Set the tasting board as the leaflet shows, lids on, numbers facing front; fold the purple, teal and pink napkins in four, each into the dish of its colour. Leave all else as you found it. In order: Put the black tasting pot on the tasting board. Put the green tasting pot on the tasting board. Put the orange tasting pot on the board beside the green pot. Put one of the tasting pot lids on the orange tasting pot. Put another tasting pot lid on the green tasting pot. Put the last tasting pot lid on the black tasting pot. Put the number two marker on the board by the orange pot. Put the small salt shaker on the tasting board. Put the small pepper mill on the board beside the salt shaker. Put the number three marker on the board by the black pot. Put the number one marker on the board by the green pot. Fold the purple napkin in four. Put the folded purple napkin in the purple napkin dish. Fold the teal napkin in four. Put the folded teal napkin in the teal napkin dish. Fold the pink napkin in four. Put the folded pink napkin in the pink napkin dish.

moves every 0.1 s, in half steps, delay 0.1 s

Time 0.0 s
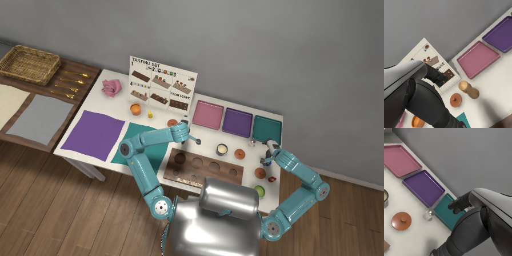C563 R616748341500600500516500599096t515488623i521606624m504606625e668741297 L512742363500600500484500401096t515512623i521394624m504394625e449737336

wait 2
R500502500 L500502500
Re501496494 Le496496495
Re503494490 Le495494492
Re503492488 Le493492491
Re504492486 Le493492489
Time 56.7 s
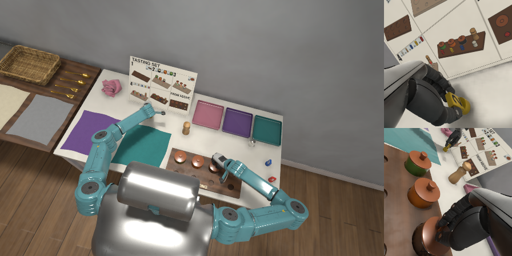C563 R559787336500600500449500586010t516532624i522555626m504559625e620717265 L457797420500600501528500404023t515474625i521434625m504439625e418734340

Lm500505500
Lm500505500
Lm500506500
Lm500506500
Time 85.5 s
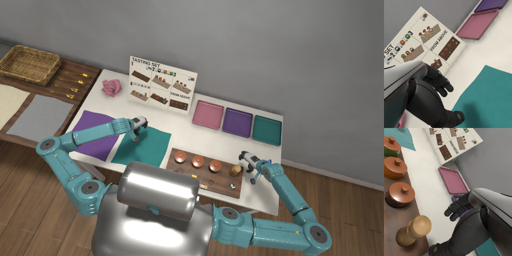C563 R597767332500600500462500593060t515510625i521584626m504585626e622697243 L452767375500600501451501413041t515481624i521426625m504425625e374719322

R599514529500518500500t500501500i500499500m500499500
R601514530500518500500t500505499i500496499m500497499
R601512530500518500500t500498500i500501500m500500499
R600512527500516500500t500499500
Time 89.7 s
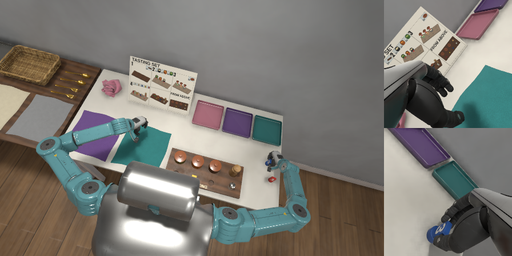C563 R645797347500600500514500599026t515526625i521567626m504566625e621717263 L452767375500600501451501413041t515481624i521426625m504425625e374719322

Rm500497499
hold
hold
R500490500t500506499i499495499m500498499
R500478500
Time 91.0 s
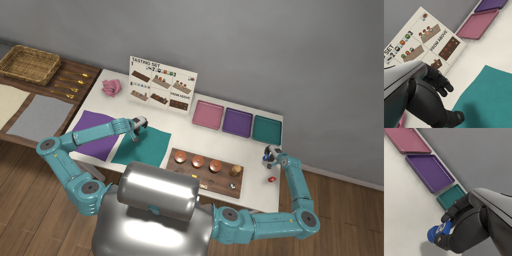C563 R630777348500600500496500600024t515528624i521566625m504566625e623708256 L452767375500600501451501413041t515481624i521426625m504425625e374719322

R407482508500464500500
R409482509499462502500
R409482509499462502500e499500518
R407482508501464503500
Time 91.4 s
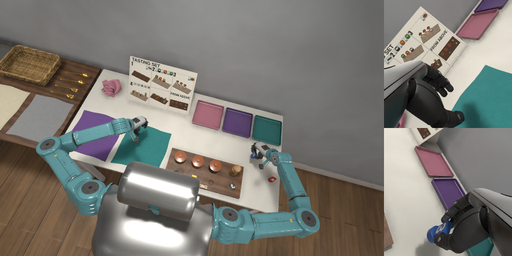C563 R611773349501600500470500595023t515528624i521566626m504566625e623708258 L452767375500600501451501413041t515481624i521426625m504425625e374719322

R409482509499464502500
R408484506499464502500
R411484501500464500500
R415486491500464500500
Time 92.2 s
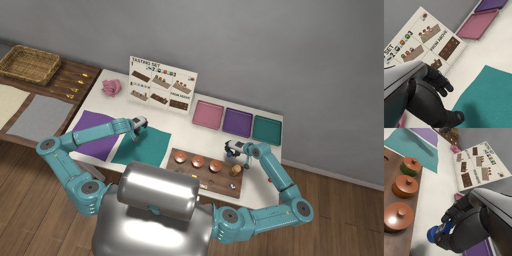C563 R574767346501600500425500567023t515528624i521566626m504566626e621711267 L452767375500600501451500413041t515481624i521426625m504425625e374719322

R446510415500464500500
R453510407500464500500
R455512406499466502500
R457514412499468502500
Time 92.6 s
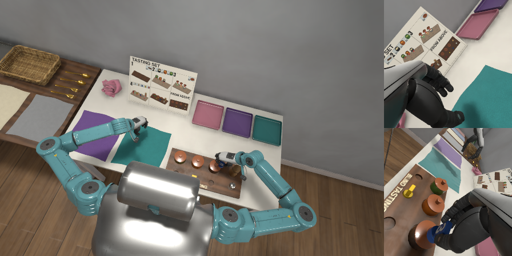C563 R563769329501600501411500545023t515528624i521566626m504566626e622710261 L452767375500600501451501413041t515481624i521426625m504425625e374719322

R464522428499474502500
R473534447497480501500
R485546470497488501500
R494554490
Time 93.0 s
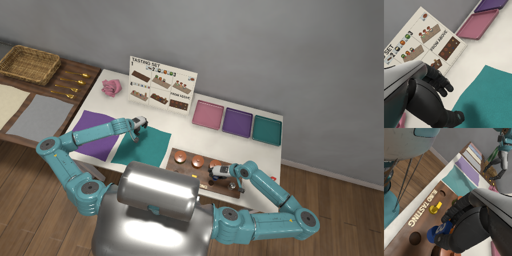C563 R555773314500600500404500527023t515528624i521566626m504566626e623709256 L452767375500600501451501413041t515481624i521426625m504425625e374719322

R499556497
R500554500
R500542500
R500528500
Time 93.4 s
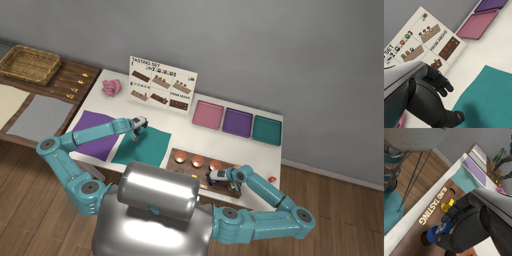C563 R555784312500600500403500525023t515528624i521566626m504566626e622713258 L452767375500600501451500413041t515481624i521426625m504425625e374719322

R502514501
R500504500
Re502490504
hold
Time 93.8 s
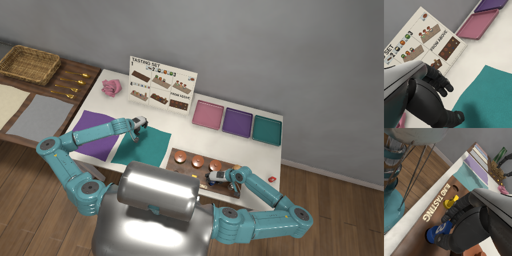C563 R555789312500600500403500525023t515528624i521566626m504566626e621715258 L452767375500600501451501413041t515481624i521426625m504425625e374719322

hold
Rt500508498i500493498m501497498
R499502502
R498506503
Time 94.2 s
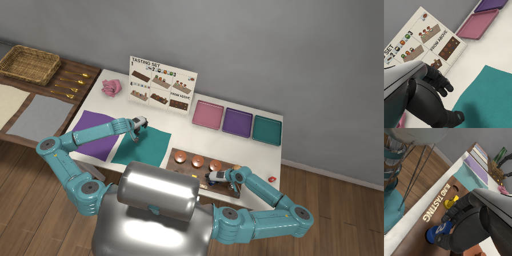C563 R555789312500600500403500525023t515528624i521566626m504566625e622714259 L452767375500600501451501413041t515481624i521426625m504425625e374719322

R495510504
R496512502
R499512502
R500512500
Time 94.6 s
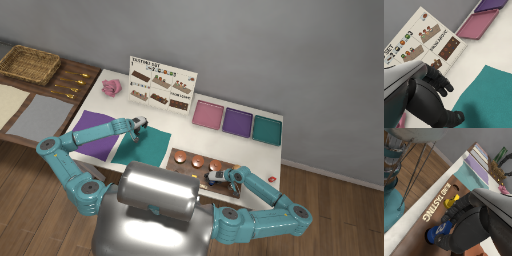C563 R554791313500600500403500525023t515527624i521565625m505566625e621715260 L452767375500600501451500413041t515481624i521426625m504425625e374719322

R500512500
R500512500
R502510501
hold
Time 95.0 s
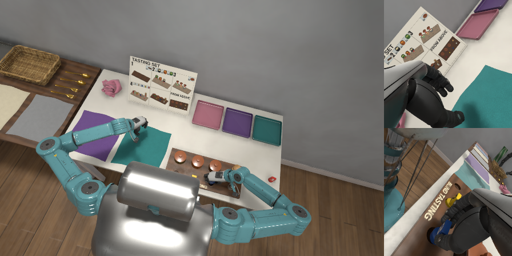C563 R554793313500600500403500525023t515527624i521565625m505565624e621716261 L452767375500600501451501413041t515481624i521426625m504425625e374719322

R502504501
hold
hold
hold
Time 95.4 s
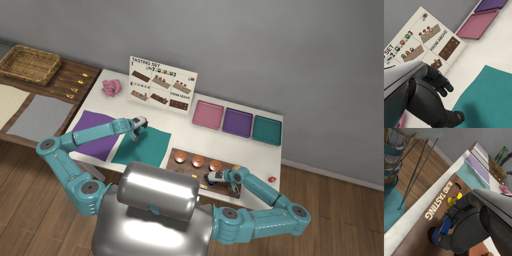C563 R554793313500600500403500525022t515528624i521565625m505565624e621716261 L452767375500600501451501413041t515481624i521426625m504425625e374719322

R502502501501502503500
R503500499499502506500
R504498498498502508500
R503496495498502508500
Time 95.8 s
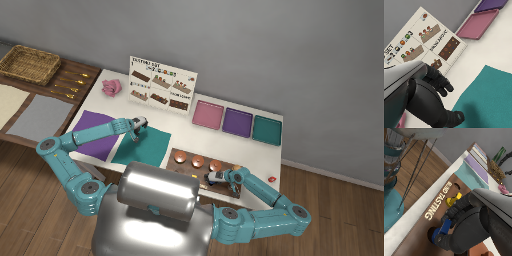C563 R554793313498600499403498525023t515528624i521565625m505565624e621716260 L452767375500600501451501413041t515481624i521426625m504425625e374719322

R501496494496504507500
R500496493494502506500
R500498493494500503500
R501500498490500501500t502509498i499495499m500498500
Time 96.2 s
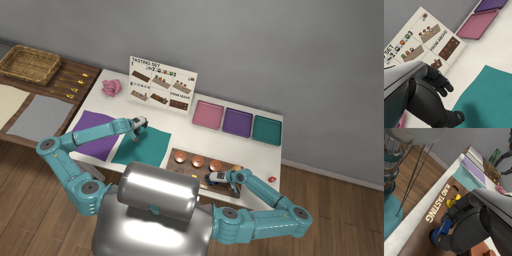C563 R554792311492600496404494527023t515527624i521565625m505566624e621715259 L452767375500600501451501413041t515481624i521426625m504425625e374719322

R501500503487500502500
R500500507485500503500
R500500507485500503500
R500500507485500503500
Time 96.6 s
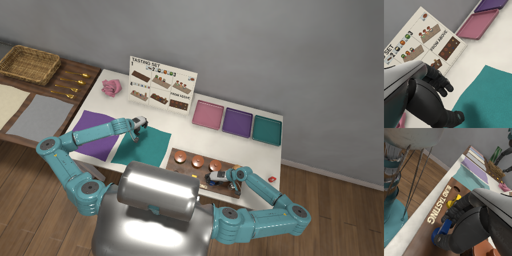C563 R554792311491599488404495528024t516527624i521566626m504566625e621717261 L452767375500600501451501413041t515481624i521426625m504425625e374719322

R500502507485500503500
R500502507485500503500
R501502505489500503500
R501502503493500500500
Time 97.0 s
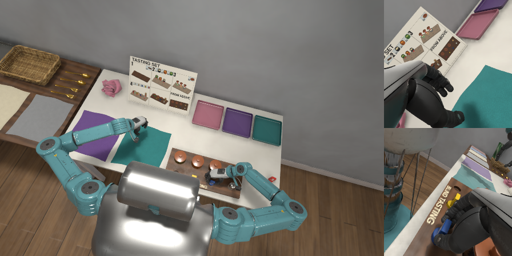C563 R554792312489597477404496528024t516527624i521566626m504566625e619720265 L452767375500600501451501413041t515481624i521426625m504425625e374719322

R501502503496500500500
hold
hold
hold
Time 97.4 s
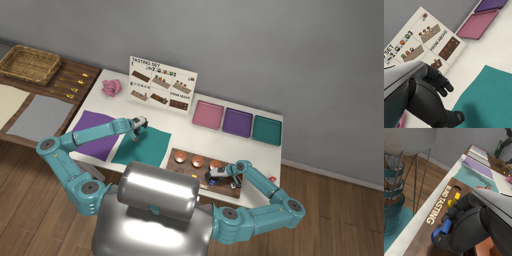C563 R554793313489596473404497528024t516527624i521566626m504566625e619720267 L452767375500600501451501413041t515481624i521426625m504425625e374719322

R500502500
R500504500
R500506500497500501500
R500506500
hold
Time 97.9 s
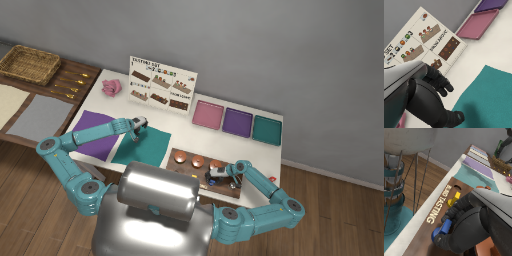C563 R554794313489596473404497528024t516527624i521566626m504566625e619721267 L452767375500600501451501413041t515481624i521426625m504425625e374719322

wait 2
Rt500505499i500497499m500499500
Rt501500500i500499500m500499500
Rt500499500i500501500m500501500
Rt500498500i500502500m500502500
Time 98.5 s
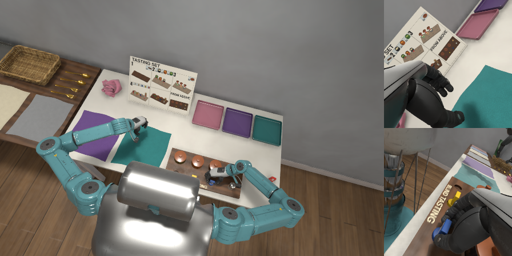C563 R554794313489595472404497528025t516527624i521566626m504566625e619721267 L452767375500600501451501413041t515481624i521426625m504425625e374719322

Rt500498500i500503500m500503500
Rt500497500i500503500m500503500
Rt500492500i500508500m500508500
Rt500491500i500509500m500509500
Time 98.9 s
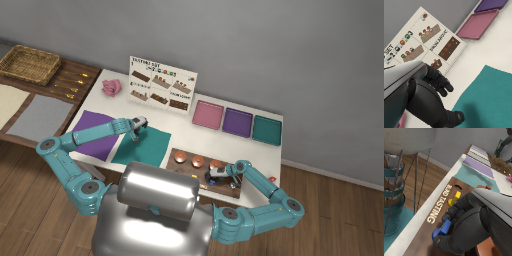C563 R554794313489595472404497528030t516524624i521569626m504569625e619721267 L452767375500600501451501413041t515481624i521426625m504425625e374719322

Rm500508500
Rt499496500
hold
hold
